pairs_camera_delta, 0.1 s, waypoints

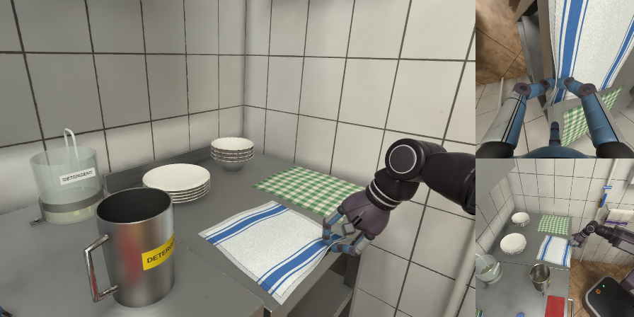R 209 183 618, -34 73 59, -21 -68 70, 64, tips 0 -8 146, 7 6 146, -88 51 136. Camera 1254, 2 -94 -35

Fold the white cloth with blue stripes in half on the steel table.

position x=+0 y=-26 z=-10 grip=-15 thumb thumb_x=+0 thumb_y=+5 thumb_z=-2 index index_x=-4 index_y=-5 index_z=-2 middle middle_x=+0 middle_y=+0 middle_z=+0
